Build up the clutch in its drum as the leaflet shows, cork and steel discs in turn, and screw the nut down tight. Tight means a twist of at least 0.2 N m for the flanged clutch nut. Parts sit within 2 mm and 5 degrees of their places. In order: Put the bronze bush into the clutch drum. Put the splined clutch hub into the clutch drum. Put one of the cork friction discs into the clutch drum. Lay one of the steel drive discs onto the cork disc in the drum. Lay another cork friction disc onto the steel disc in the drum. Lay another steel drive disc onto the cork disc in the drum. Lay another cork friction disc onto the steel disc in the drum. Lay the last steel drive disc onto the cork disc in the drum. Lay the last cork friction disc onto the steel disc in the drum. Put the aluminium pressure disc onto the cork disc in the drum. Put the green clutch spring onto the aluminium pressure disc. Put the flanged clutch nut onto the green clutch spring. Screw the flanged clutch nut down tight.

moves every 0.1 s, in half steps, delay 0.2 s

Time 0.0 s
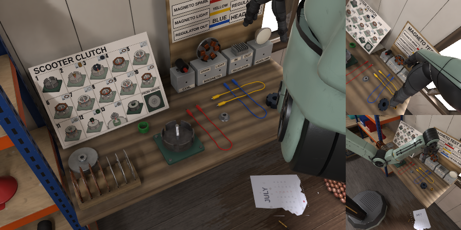C546 R565628467498600500435499576115t519487648i527625649m505626650r484626645e567618379

hold
Rm500498500
Ri497500500m500477498r500488501
Ri495500500m501448482r500451492
Ri493500499m502435455r502430465
Rm502453449r503439438
Rm502479464r504471444
Rm501495486
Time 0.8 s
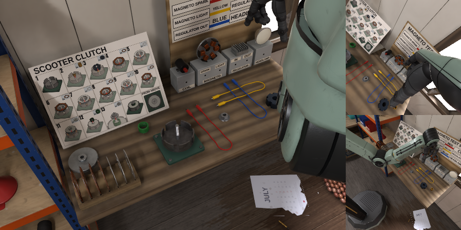C546 R565628467498600500435499576087t519487648i521622649m506563619r484564625e567618379

Rm500498492
Ri500501500m500500494
R507510504500506500500t500503501i500497500
R521528508500516500500t500507501i500494500
R531546513500526500500t500510501i500491500
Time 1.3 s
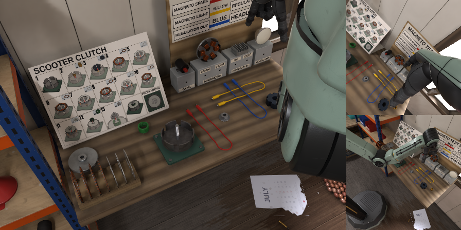C546 R565628467498600500435499576081t520487647i520621650m508552590r487548580e567618379

R537558518500532500500t500511500i500490500
R542568521500536500500t500510500i500490500
R544576520502536499500t500510500i500489500
R544580520501536498500t500511500i500489500
R543580518501536498500t500512500i500489500
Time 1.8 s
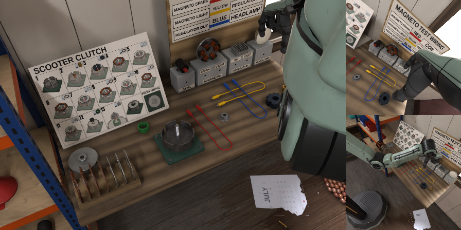C546 R575643472498600500459499591059t520502649i520606650m508553590r487548580e567623375

R541578519502536499500t500511500i500489500
R540580521502536499500t500510500i500495500
R541578523501536498500t500510500i500495500
R541574525501536498500t500501500i500496500r500500499
R543574524501536498500t500510499i501485498m500500497r500501497
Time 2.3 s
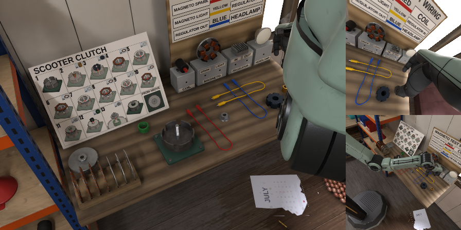C546 R587665478498600500492500600035t520518649i520592650m508553590r487548580e566628370

R547574523501536498500t499500500i500498500m501500500r500501500
R539574519503536497500t500503500i499501500m500500501r500500501
R529576514503534497500i499506501
R516564510501524498500
R506544505
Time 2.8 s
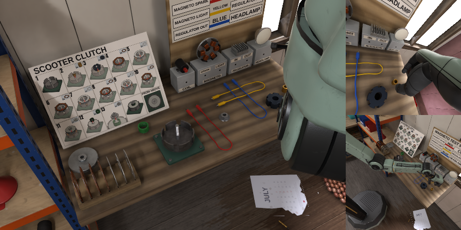C546 R599686484498600500526500597027t519524649i520586650m508552590r487549580e567626372

R500526500
R500512500
R501504502502500499500
hold
hold
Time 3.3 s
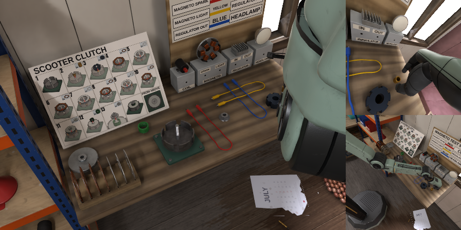C546 R600695485499600501533499594027t519524649i520588650m508553590r487548580e567623375

R500504500
R503522503
R506542506
R508546506
R506538505502502499500
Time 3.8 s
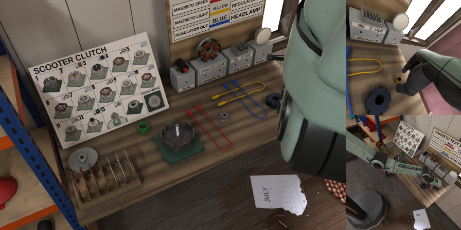C546 R601699486499600501533499594027t519524649i520588650m508553590r487548580e567622376

R501526504
R499514502
R500506500
R500502500
hold
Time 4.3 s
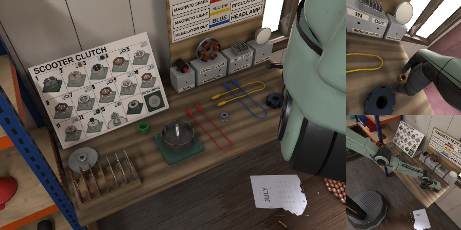C546 R602707487499600502534499594027t519524649i520588650m508553590r487548580e570611384

hold
Rt500504500i500496500
Rt500506500i500494500
hold
Rt500505500i500494500
Rt500504500i501494500
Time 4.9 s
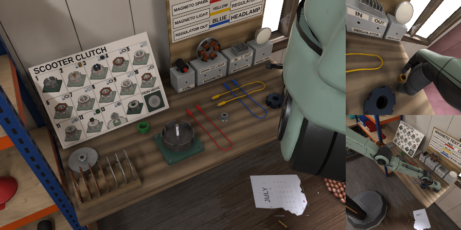C546 R602707487499600502534498594021t520528649i520584650m508553590r487548580e570610384

Rt500504500i501494500
Rt500504500i501494500
Rt500504500i500494500
Rt500504500i500494500
Rt500502499i500497499
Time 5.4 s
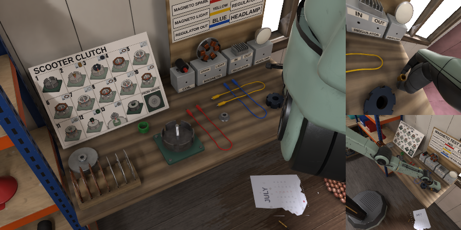C546 R602707487499600502534498594012t520534649i521576650m508553590r487548580e570610384

Rt500508498i501492497m500500497r500500498
Rt501513496i502487495m500499496r500500496
Rt501516496i502486495
Ri502486496m500500496r500500496
R500492500m500500496r500500497
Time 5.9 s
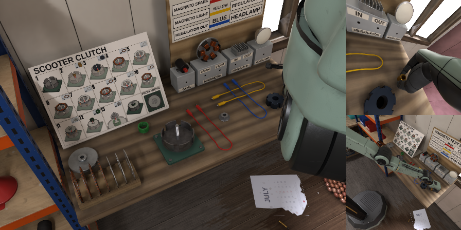C546 R602707487499600502534499594008t519535649i521572650m508553588r487548578e570610384

R500480500t502515496m500500496r500500497
R499472498m500500496r500500497
R493472496
R478476490t503515496m500500496r500501497
R467482481
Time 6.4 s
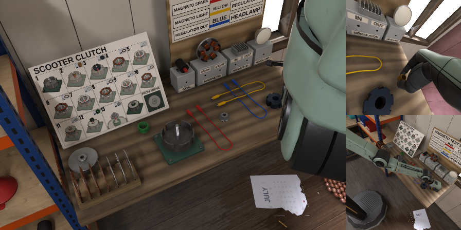C546 R602703487499600502534498594007t519536648i521572650m508552581r487548572e568619378

R462484478m500500497r500501497
R460484479
R448486472m500501498r499501498
R432488462
R424486456
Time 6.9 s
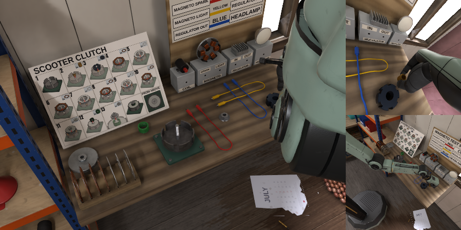C546 R592697481500600502534498594007t519536649i521572650m508553577r487550569e560632367

R417482454m500501499r500502499
R414482451
R411482450
R411480450
R411482450
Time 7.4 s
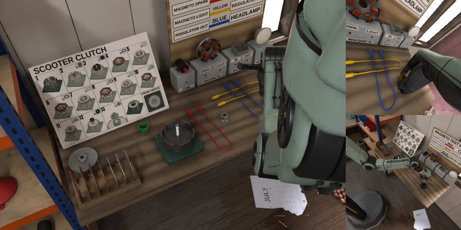C546 R570693469500600503534497594008t519536649i521572650m508554575r486552567e549644351

R409484450
R405482450
R407482449
R411482448
R411482448
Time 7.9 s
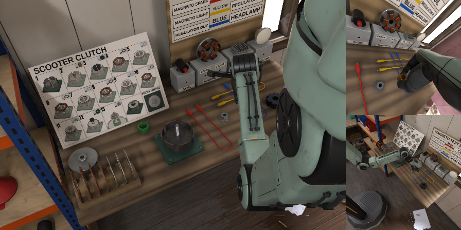C546 R547688456500600503534497594008t519536648i521572650m508554575r486552567e541650341

R408482451
R408484453
R413482454
R414482451
R415482449
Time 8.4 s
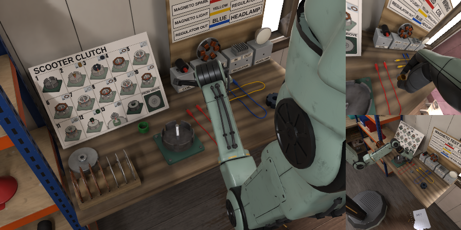C546 R522682441500600503534497594008t519536648i521572650m508554575r486552567e535653331

R413484449
R412488452
R430500463
R463518482
R489524497
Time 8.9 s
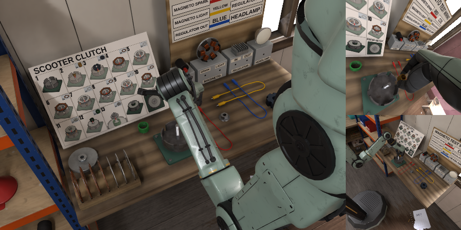C546 R499678427500600503534498594008t519536648i521572650m508554575r486552567e530653326

R499514502
R500504500
hold
hold
hold
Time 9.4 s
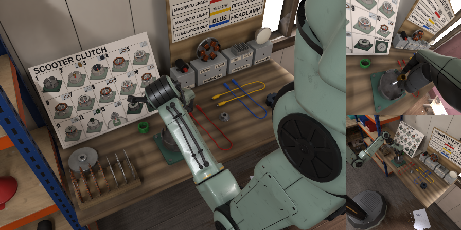C546 R494681425499600502534498594008t519536648i521572650m508554575r486552567e529654324

hold
R500500500
R499502498
R498504499
R498506499
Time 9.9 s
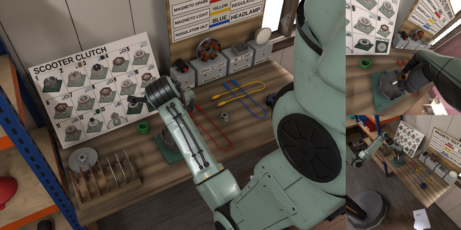C546 R494681425499600502534499594008t519536648i521572650m508554575r486552567e529654324

R500508500
R500508500
R500506500
R500506500
R500504500
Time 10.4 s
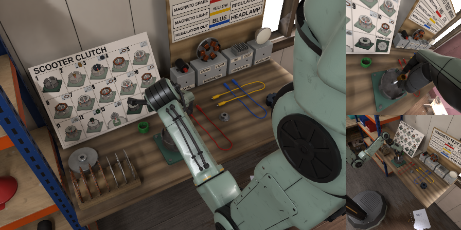C546 R494683424499600502534499594008t519536648i521572650m508554575r486552567e529654324

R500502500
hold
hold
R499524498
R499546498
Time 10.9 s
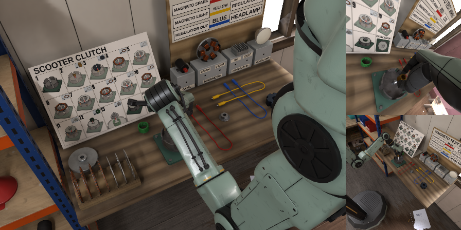C546 R494684424499600502534498594008t519536648i521572650m508554575r486552567e529654324

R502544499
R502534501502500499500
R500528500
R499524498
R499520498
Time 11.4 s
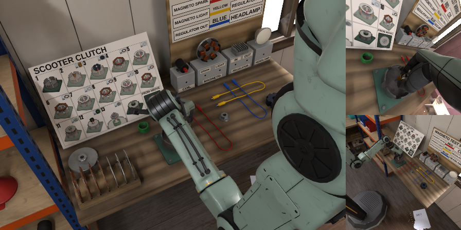C546 R494694425500600502534498594008t519536648i521572650m508554575r486552567e531654321

R501524498t500507498i501494498
Rt500502499i500498499
Rt500499500i500501500
hold
Rt500499500i500502500
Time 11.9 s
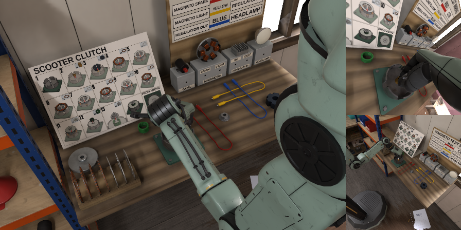C546 R494695425499600504534497594000t520542647i522566648m508554575r486552567e531654321

R499524498t500499501
Rt500496501i499505501
Rt500491501i498512502m500498503r500498504
Rt500488502i498516503m500499505r500499506
Rt500488501i497519503m500499510r500499506
Rt499495501i497517502r500499507
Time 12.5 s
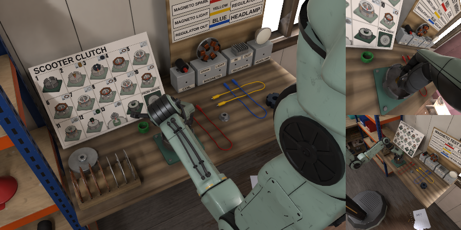C546 R494696425499600503534497594010t520533648i521572648m508553578r486551570e531655321

R498510499t499501500i499502500
Rt500504500i501496500m500500505r500498505
Rm500501506
Ri500496500m500501507r500499502
Ri500498500m499501507
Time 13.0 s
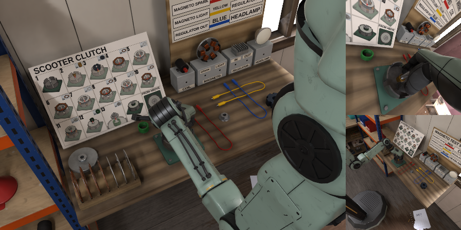C546 R494698424499600503534498594018t519531648i520583650m508552587r486549579e531655320

hold
R498496501
R499470498
R504444501499498498500t500498500i499502500
R525444513t500494500i499505500
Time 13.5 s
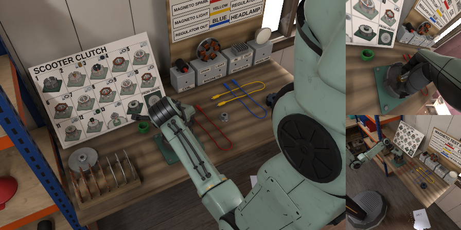C546 R494695424499600503534498594017t520531648i520581650m507553594r486548579e531655320

R550458526498496501500t500491500i499509500m500499498
R572476538498494501500t500489500i499511500
R585492545t500489500i500512500m500499497
R591500543500496500500t500489500i500511499m500500497
R590502541502496499500t500489500i500511499
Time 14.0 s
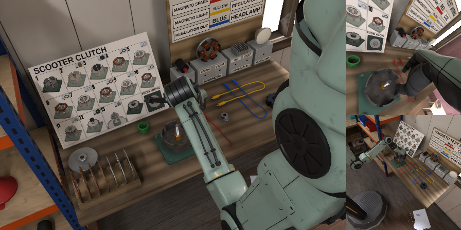C546 R506686431500600502530499595032t519521648i520591650m507552592r486548579e532654324

R593500543502496499500t500490500i500509500
R595498542502496499500
R595498542502496499500
R595498542499496498500
R593498543499496498500
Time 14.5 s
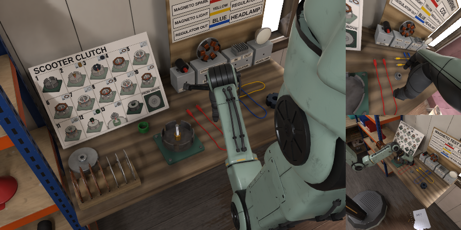C546 R535686444499600502526499597053t519507649i520606650m507553590r486548579e539653331

R591500543502496499500
R593502543502496499500
R593502543502496499500
R588504542502496499500
R584504541502496499500
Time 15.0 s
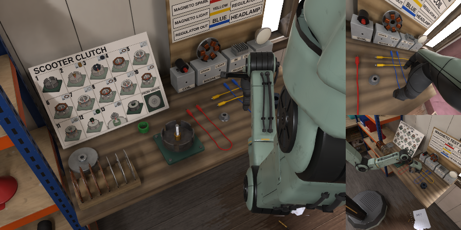C546 R561686456499600501521499598054t519507649i520606650m507553590r486548579e547649343

R584502543501496498500
R586502543499496498500
R574514538500496500500
R555530529
R528536516
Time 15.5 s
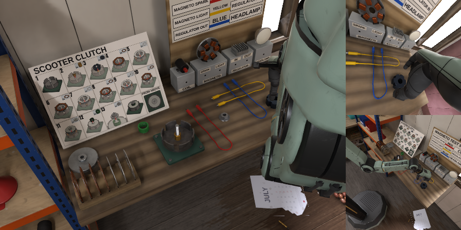C546 R584688468499600500517500599054t519507649i520606650m507553590r486548579e558640356

R506530506
R496520499
R495510497
R500506500
hold
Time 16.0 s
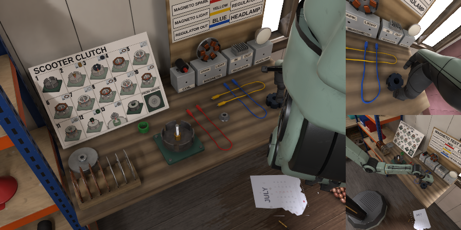C546 R588695470499600501517499599054t519507649i520606650m507553590r486548579e560639358

hold
R498500499500498500500
hold
hold
R500508500500486500500
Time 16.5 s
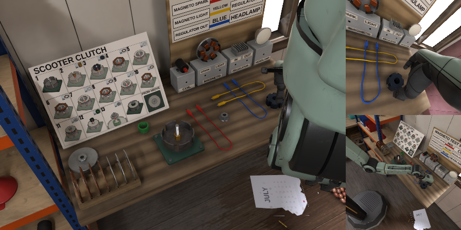C546 R588695470499600501516499599054t519507649i520606650m507553590r486548579e560639358

R499518498500472500500
R499522498500468500500
R500522500502468499500
R500520500502468501500
R499520498501470502500
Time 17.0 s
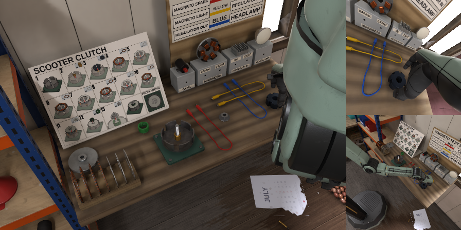C546 R588700470499600501493499600054t519507649i520606650m507553590r486548579e563637360

R502524499500482500500
R502528499
R500520500
R500508500500500500500
R500502500
